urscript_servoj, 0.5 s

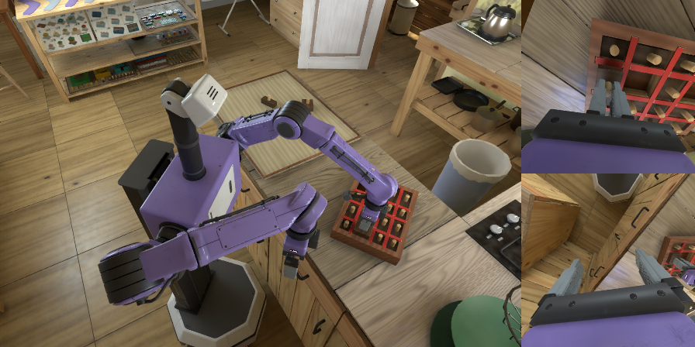R joints 170 31 41 106 4 -107 77, 392 -161 337, 0 0 -100, 0 100 0, 94. L joints 135 -11 4 76 25 -69 16, 588 146 102, 0 0 -100, 19 98 0, 14. Torso joints 759. Base. Camera 424 -542 1067, -20 63 -75, 96 30 0
servoj([2.9688, 0.5406, 0.7167, 1.8445, 0.0742, -1.8637, 1.3422]) # right
rq_move(0) # right
servoj([2.3604, -0.1882, 0.0724, 1.3295, 0.4308, -1.1988, 0.2722]) # left
rq_move(218) # left
set_torso([0.759])
set_base([0.000, 0.000, 0.0000])

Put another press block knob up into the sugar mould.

servoj([2.3470, -0.1901, 0.0707, 1.3333, 0.4250, -1.1777, 0.2645]) # left
rq_move(231) # left
set_base([0.000, 0.000, 0.0002])
